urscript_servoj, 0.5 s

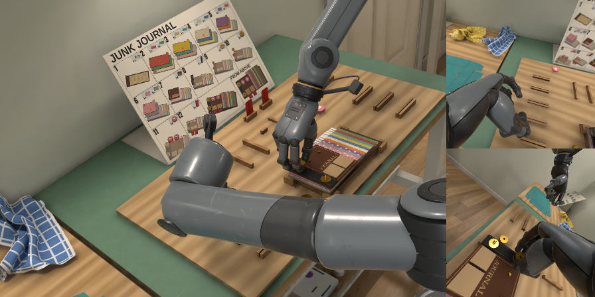R joints 118 39 -125 105 -21 14 131, 447 112 872, 0 0 -100, 19 98 0, 16, tips 16 29 123, 25 60 124, 6 62 125, -14 43 57. L joints 94 112 -109 103 -55 48 -149, 503 347 943, -12 -62 -78, -86 -33 39, 18, tips 17 -22 107, 26 -70 109, 6 -44 75, -13 -40 67. Torso joints 553. Base. Camera 59 865 1581, 49 -63 -61, -84 -52 -14
servoj([2.0634, 0.6778, -2.1781, 1.8240, -0.3662, 0.2452, 2.2779]) # right
rq_move(213) # right
set_thumb([0.016, 0.029, 0.123]) # right
set_index([0.025, 0.060, 0.124]) # right
set_middle([0.006, 0.062, 0.125]) # right
set_ring([-0.014, 0.043, 0.057]) # right
servoj([1.6354, 1.9551, -1.8941, 1.7990, -0.9631, 0.8409, -2.5956]) # left
rq_move(206) # left
set_thumb([0.017, -0.022, 0.107]) # left
set_index([0.026, -0.070, 0.109]) # left
set_middle([0.006, -0.044, 0.075]) # left
set_ring([-0.013, -0.040, 0.067]) # left
set_torso([0.553])
set_base([0.000, 0.000, 0.0000])

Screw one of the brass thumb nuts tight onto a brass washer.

servoj([2.4911, 0.3873, -2.4449, 2.0729, 0.2208, -0.2133, 2.6633]) # right
rq_move(253) # right
set_thumb([0.018, 0.047, 0.118]) # right
set_index([0.024, 0.054, 0.122]) # right
set_middle([0.006, 0.052, 0.120]) # right
set_ring([-0.013, 0.042, 0.057]) # right
servoj([1.6322, 1.9543, -1.8974, 1.8012, -0.9638, 0.8332, -2.5970]) # left
rq_move(205) # left
set_thumb([0.018, -0.022, 0.107]) # left
set_middle([0.006, -0.044, 0.074]) # left
set_torso([0.556])
set_base([0.000, 0.000, -0.0004])
